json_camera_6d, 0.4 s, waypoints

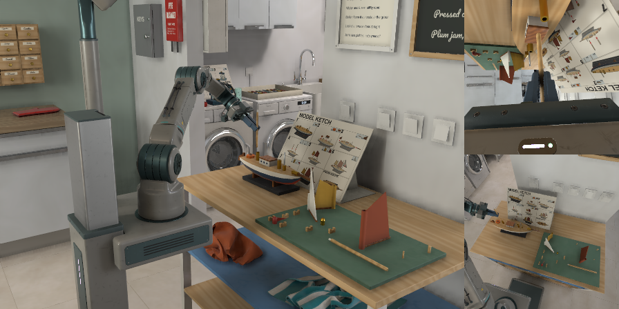R 98 -110 1954, 66 70 -28, 59 -24 77, 7. Camera 671, 0 -96 -28
{"arm": {"position": [0.098, -0.110, 1.954], "rotation": [-0.473, 0.675, 0.566, 0.587, -0.237, 0.774], "gripper": 0.007}}

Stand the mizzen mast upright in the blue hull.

{"arm": {"position": [0.099, -0.096, 1.968], "rotation": [-0.468, 0.683, 0.561, 0.581, -0.240, 0.777], "gripper": 0.000}}
